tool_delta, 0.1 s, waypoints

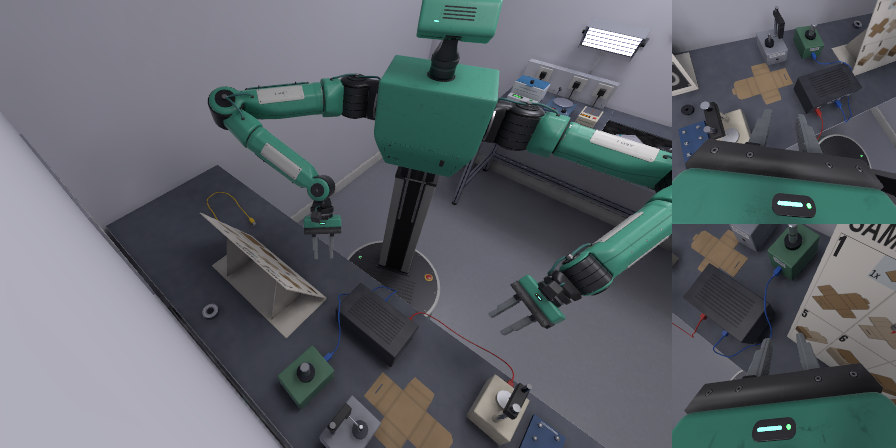R -34 812 583, 3 83 -55, -100 0 -4, 36. L 403 737 330, -67 71 -21, -29 0 96, 36. Base. Camera 1879, 0 75 66, 100 -1 0

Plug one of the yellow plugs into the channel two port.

R464566474504500494500 L500499500500500500500 B500500500
